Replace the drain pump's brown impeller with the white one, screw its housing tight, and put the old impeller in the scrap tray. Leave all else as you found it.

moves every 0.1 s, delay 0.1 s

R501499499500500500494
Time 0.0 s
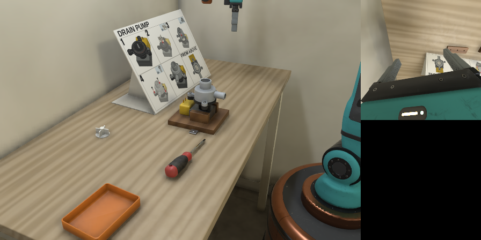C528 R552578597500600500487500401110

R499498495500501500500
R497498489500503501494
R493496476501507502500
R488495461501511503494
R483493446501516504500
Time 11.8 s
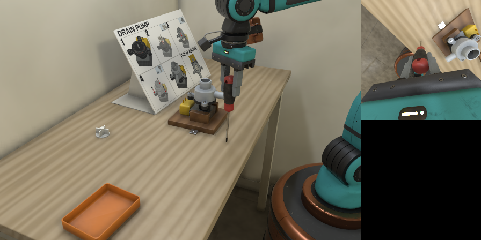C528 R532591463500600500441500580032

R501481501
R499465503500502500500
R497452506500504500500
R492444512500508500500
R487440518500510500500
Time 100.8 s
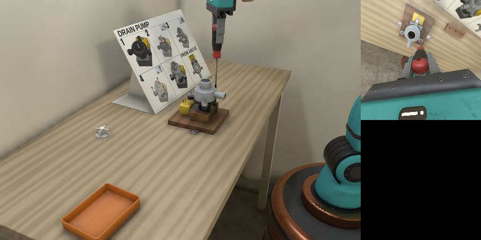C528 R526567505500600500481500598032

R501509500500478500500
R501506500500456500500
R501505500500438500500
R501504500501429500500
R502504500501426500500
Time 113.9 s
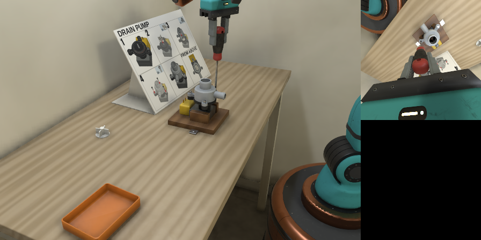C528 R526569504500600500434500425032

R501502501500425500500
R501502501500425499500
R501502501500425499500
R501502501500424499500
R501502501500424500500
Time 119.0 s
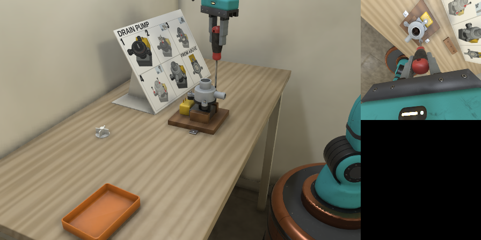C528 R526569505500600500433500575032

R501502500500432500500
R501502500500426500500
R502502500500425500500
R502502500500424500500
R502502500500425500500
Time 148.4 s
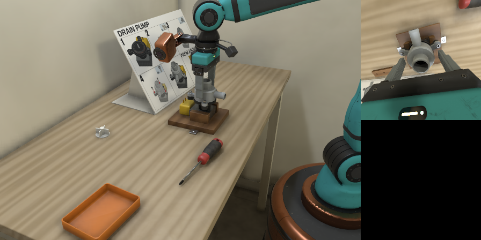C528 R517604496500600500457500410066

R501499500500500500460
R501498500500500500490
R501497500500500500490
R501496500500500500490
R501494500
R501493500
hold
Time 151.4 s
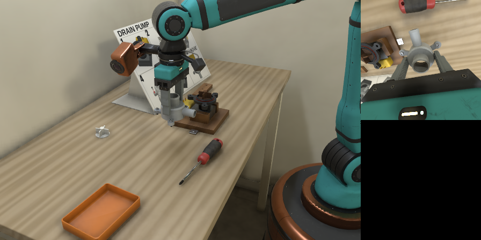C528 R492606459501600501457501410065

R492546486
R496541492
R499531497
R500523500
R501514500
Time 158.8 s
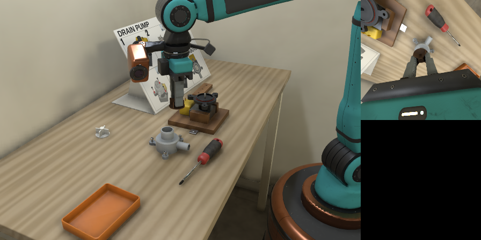C528 R493596452501600501534501406023

R461510428
R461511428
R461513428
R461514429
R461516429
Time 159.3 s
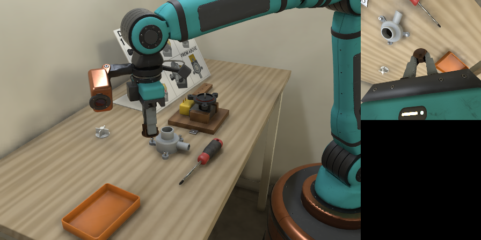C528 R477601423501600501534501406023

R462517430
R462519432
R466520437
R470520445
R478516458
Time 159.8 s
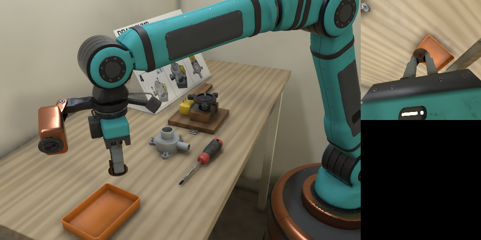C528 R462608396501600501534500406023

R484511472
R492506485
R497502493
hold
hold
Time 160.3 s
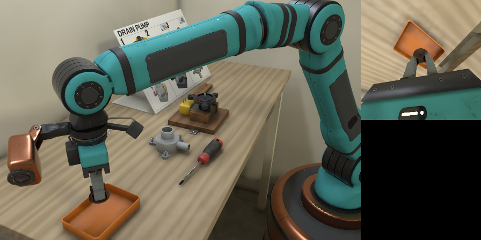C528 R457612387500600500534500406023

hold
R501503502
R501509503
R501519505
R501526505
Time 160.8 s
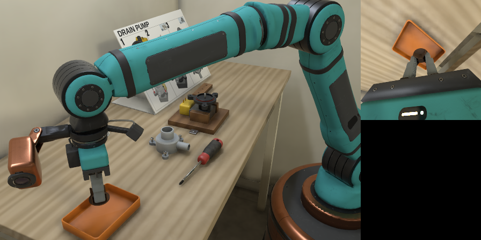C528 R457615387500600500534500406023

R502530504
R502528503
R502521502
R501513501500500500515
R501506501500500500513
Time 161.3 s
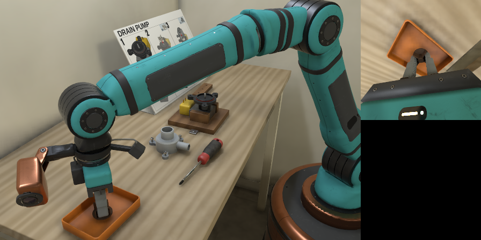C528 R457625388500600500534500406026

hold
hold
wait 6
R501493501
R501486501500500500504
R500474502
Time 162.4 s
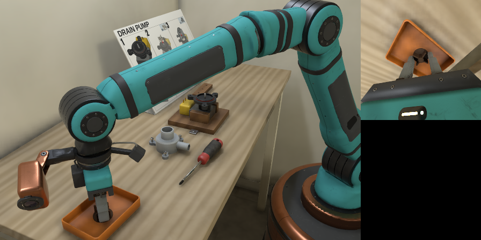C528 R457626388501600500534500406036

R500464505500499500500
R498458515
R495457527500498500500
R492462546500496500500
R489470562500495500500
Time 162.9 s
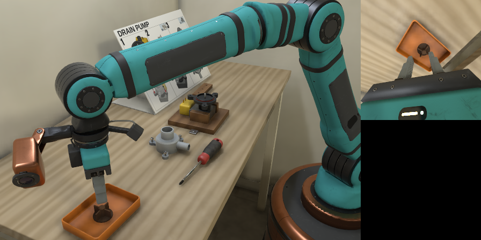C528 R456612393501600500535500406040

R486480574500494500505
R484488581500494500504
R482494583500494500500
R482498584500493501500
R482503585500493500500
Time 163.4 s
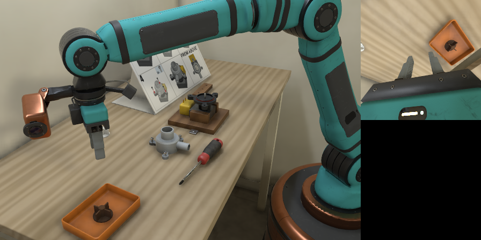C528 R450606422501600500542500409040

R483506586500493500500
R483510586500494500500
R484514585501494500500
R485516578501494501500
R486516569501495501500
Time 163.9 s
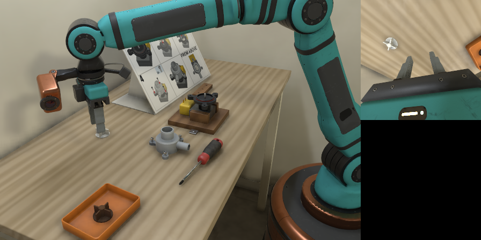C528 R442610455501600500550499414044

R490513552500496501500
R493510537500497500500
R497505521
hold
hold
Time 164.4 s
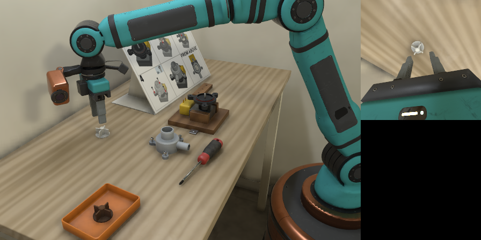C528 R439615473501600499555499416044

hold
hold
R501502502
R502507503
R502515504
R503522504
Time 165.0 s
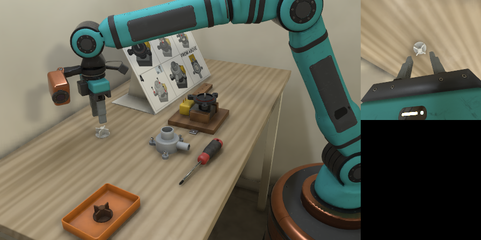C528 R439617473500600500555500416044

R503525503
R502525502
R502518502
R501512501
R501505501
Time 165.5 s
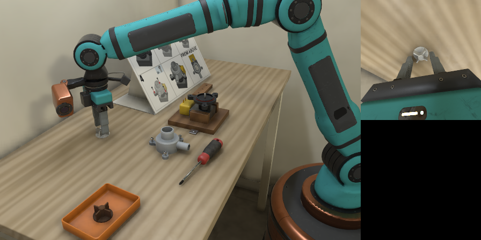C528 R439626474501600500555500416044

hold
R501500501
R501499501501500501460
R501499501501500501460
R501499500500500500470
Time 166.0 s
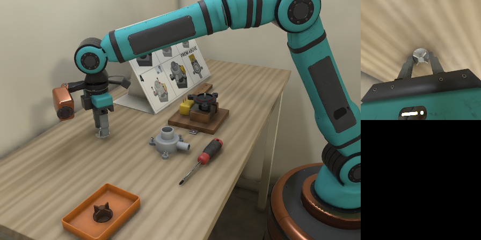C528 R439627474500600500555500416024

R501499500500500500500
hold
hold
R501495501
R501489501
R503479501
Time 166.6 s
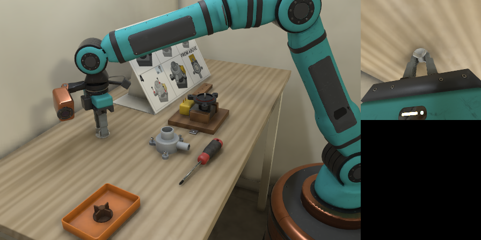C528 R439627474500600501555500416023

R506470502
R516462505
R528457509
R544456513
R557457517
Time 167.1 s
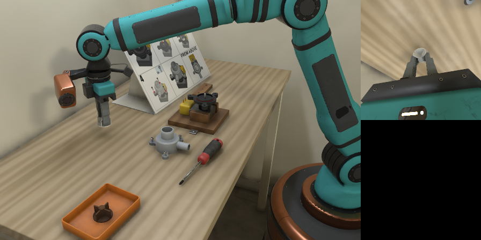C528 R444615476500600500555500416023

R568462519
R575467521
R578472522
R579475522
R580478523
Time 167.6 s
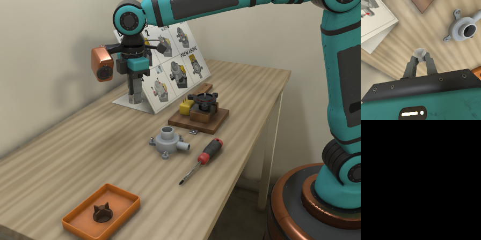C528 R471601483499600500555501416023

R580480523
R581483524
R580487523
R573496520
R562504517
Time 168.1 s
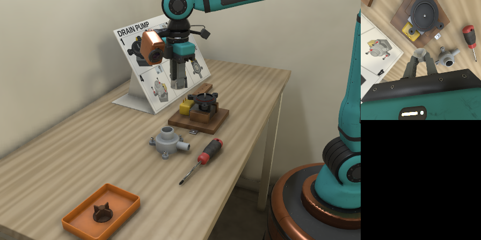C528 R502595492499600500555501416023

R545512512
R530516507
R516515504
R508512502
R503507501
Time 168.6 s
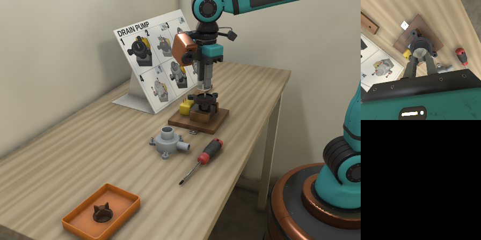C528 R517599496500600500555500416023

hold
hold
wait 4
R501500499
hold
hold
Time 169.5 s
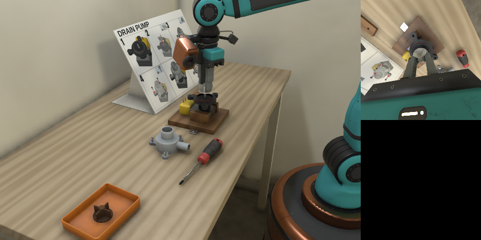C528 R517601496500600500555500416023

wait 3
R500500500
R500502500
R500504499
R500506499
R501507499
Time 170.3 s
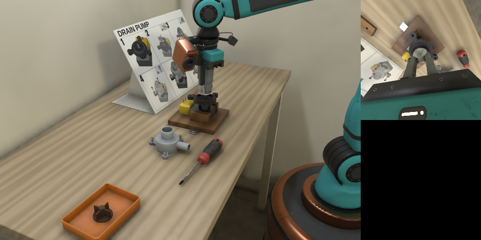C528 R517602496500600500555500416023

R501507500
R501507500
R500509500
R500508499
R500507499
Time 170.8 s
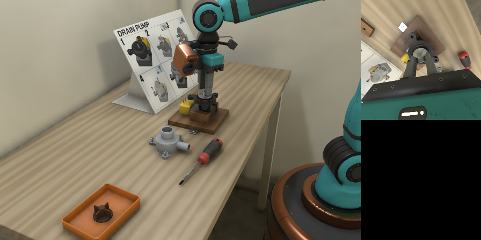C528 R517606496501600501555500416023

R500507500
R500507500
R500506500
hold
hold
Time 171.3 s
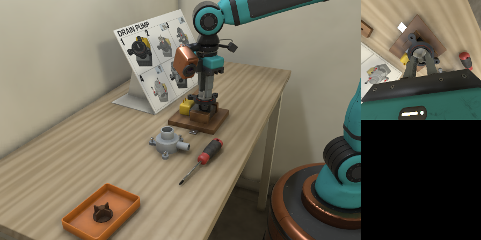C528 R517607496500600500555500416023

R500499500
hold
hold
hold
hold
R501499500
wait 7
R501499500500500500515
hold
hold
hold
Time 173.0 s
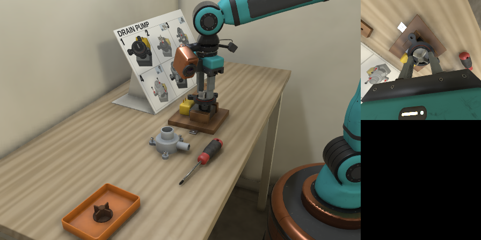C528 R517607496500600500555500416038

hold
R500497500
R500494499500500500507
R499484499500501500500
R498475496500503500519
R493469489500507500500
R488470479500514500517
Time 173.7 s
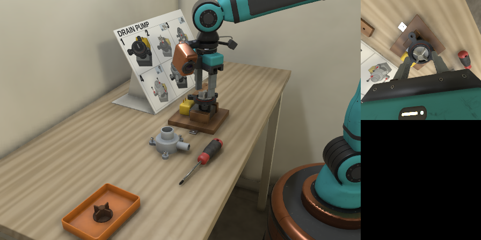C528 R517602495500600500553500415064

R478479466500523500500
R471490456500530500507
R464503447500536500500
R461513443500540500500
R460522441499542501500
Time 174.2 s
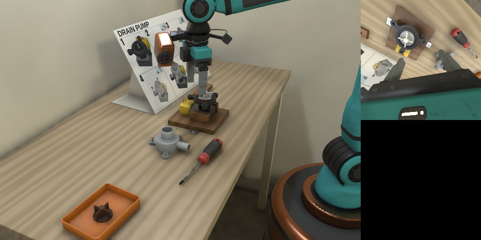C528 R507597481501600501521500402088

R461527442499541501500
R465530448499538501500
R470528455500534501500
R478523467500526501500
R486516477500519501500
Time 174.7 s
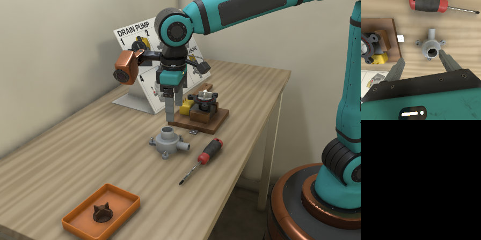C528 R492608460501600500469501405088

R493509488
hold
hold
hold
hold
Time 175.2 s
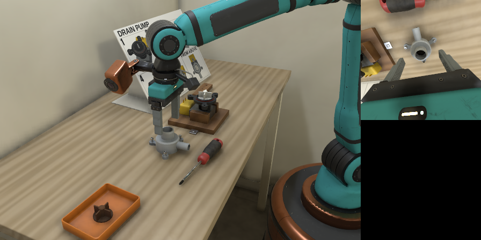C528 R489611455500600500457500410088

R500502501
R500507501
R500516501
R500523501
R501526501
R501526501
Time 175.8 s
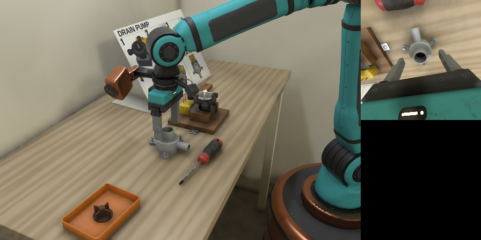C528 R489618455500600500457500410088

R501520501
R501513501
hold
hold
hold
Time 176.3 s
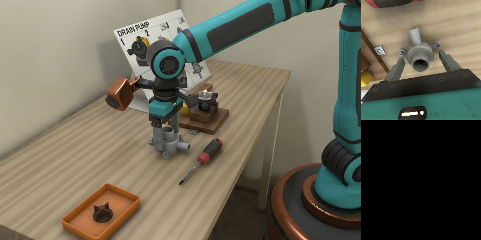C528 R489624455500600500457500410088

R501499501499500500460
R501499501499500500460
R501499501500500500460
R501498501500500500460
R501498500500500500490
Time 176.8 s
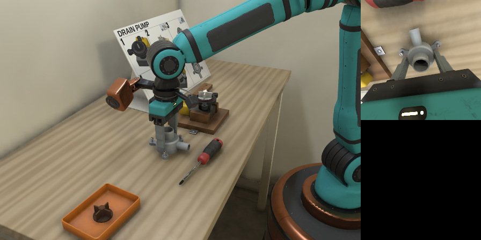C528 R489624455500600500457500410065

R501498500500500500490
R501499500500500500490
R501499501
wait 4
R501495500
R501489500
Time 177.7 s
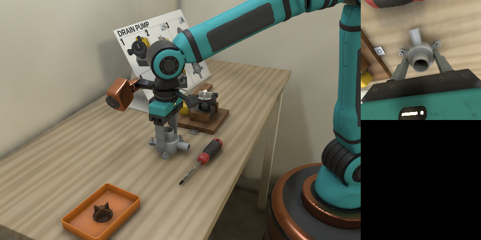C528 R489624455500600500457500410065

R501480501
R502471502
R505461505
R508453510
R513447517
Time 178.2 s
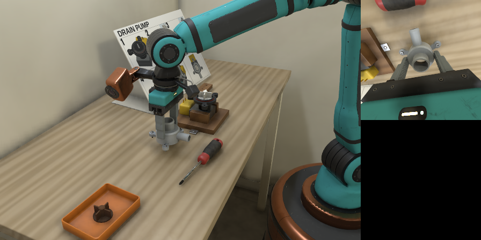C528 R490613456500600500457500410065

R518445524
R522447532
R527451538
R531458544
R534464548
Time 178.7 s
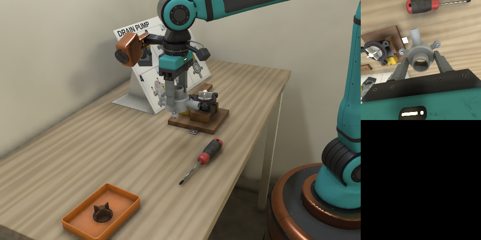C528 R498593468500600500457500410065

R537474551
R538483552
R537494551
R534503547
R528514538
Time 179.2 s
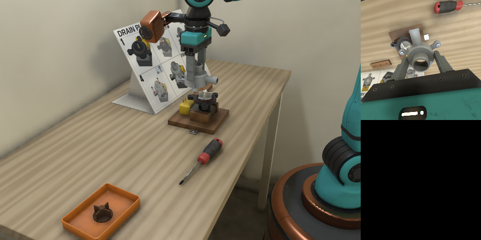C528 R512587488500600499457499410065

R520520528
R512523517
R507522509
R503517504
R502512502
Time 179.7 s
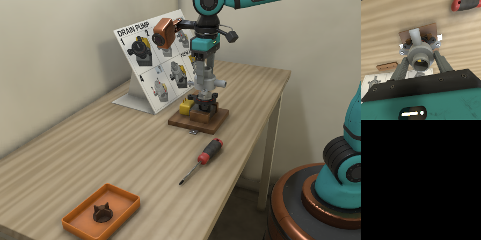C528 R517595495500600500457500410065

hold
R501502500
hold
hold
R500501500
R500504501
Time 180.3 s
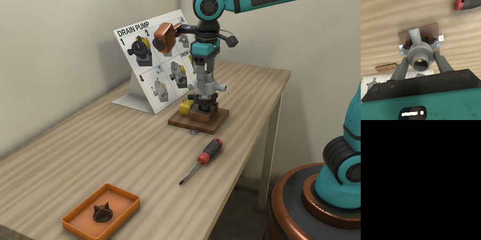C528 R517597496500600500457500410065

R500507501500501500500
R501510501
R501511501
R501512500
R501510500
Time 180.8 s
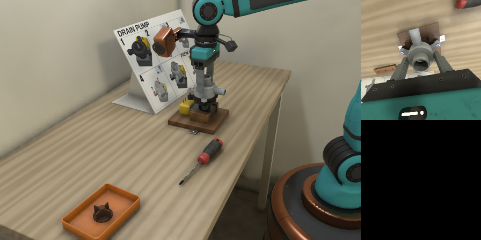C528 R517601496500600500456500410065

R501509500
R501507500
R501505500
R501503500
hold
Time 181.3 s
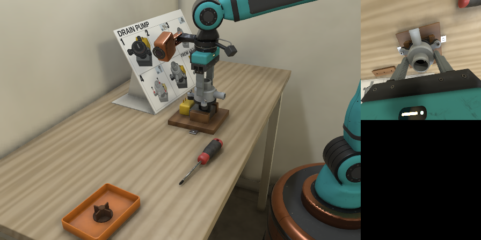C528 R517604496500600500456500410065

hold
hold
R502503500500499500500
hold
hold
R502502500500499500500
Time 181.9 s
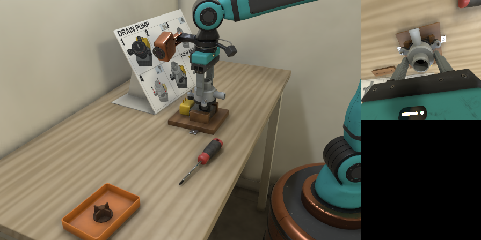C528 R517604496500600500457500410065

hold
hold
hold
hold
hold
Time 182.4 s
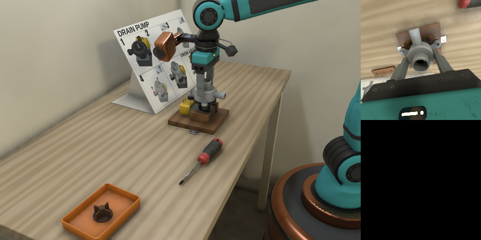C528 R517604496500600500457500409065

hold
hold
hold
hold
hold
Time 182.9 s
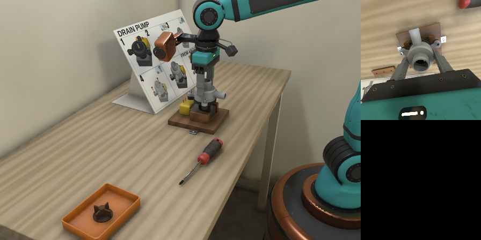C528 R517604496500600500458500409065

hold
R501499500
hold
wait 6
R501499500500500500523
hold
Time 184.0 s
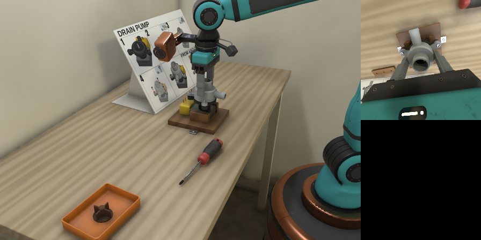C528 R517604496500600500458500409077

hold
hold
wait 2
R501495500
R501490500500500500493
R501479499500499500500
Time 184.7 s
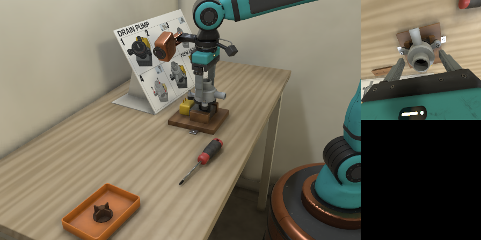C528 R517603496500600500458500409081

R502468496500496501485
R503458486501488503500
R504454474501479506490
R506462457501467510500
R507476444501457513500
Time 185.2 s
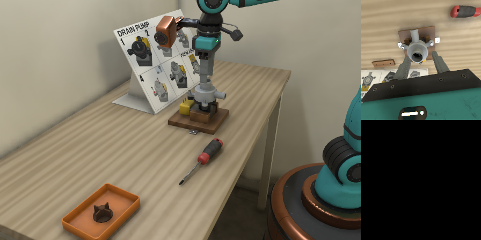C528 R518589489495600501475499403056

R509499435500448516500
R509521433498444517500
R508542437494442517500
R507556443492442516500
R506561453490446514500
